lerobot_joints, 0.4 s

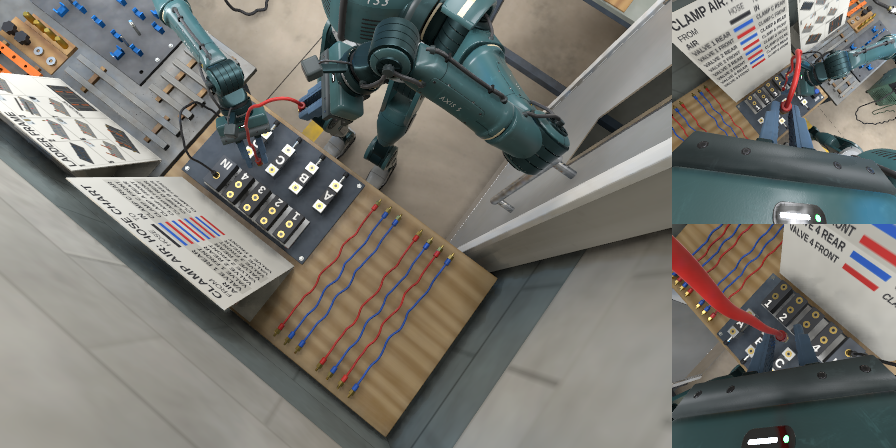R joints 80 35 -83 110 71 -60 22, 482 -3 220, 33 49 -80, 82 -57 -1, 28. L joints 122 50 -75 109 114 -82 19, 406 116 517, 39 -47 -79, -77 -64 0, 14. Torso joints 486. Base. Camera 640 366 1208, -15 -12 -98, -62 79 0
{"right_j1.pos": 80.3, "right_j2.pos": 34.7, "right_j3.pos": -82.9, "right_j4.pos": 109.7, "right_j5.pos": 70.5, "right_j6.pos": -59.5, "right_j7.pos": 22.2, "right_grip.pos": 25, "left_j1.pos": 122.5, "left_j2.pos": 50.1, "left_j3.pos": -74.7, "left_j4.pos": 109.4, "left_j5.pos": 113.8, "left_j6.pos": -82.5, "left_j7.pos": 19.0, "left_grip.pos": 13, "t1.pos": 485.7, "forward.pos": 0.0, "left.pos": 0.0, "turn_left.pos": 0.0}

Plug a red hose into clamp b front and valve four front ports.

{"right_j1.pos": 79.9, "right_j2.pos": 34.5, "right_j3.pos": -83.1, "right_j4.pos": 109.9, "right_j5.pos": 69.8, "right_j6.pos": -59.4, "right_j7.pos": 22.8, "right_grip.pos": 20, "left_j1.pos": 122.4, "left_j2.pos": 50.1, "left_j3.pos": -74.7, "left_j4.pos": 109.4, "left_j5.pos": 113.7, "left_j6.pos": -82.4, "left_j7.pos": 19.0, "left_grip.pos": 0, "t1.pos": 485.7, "forward.pos": 0.0, "left.pos": -0.1, "turn_left.pos": 0.0}
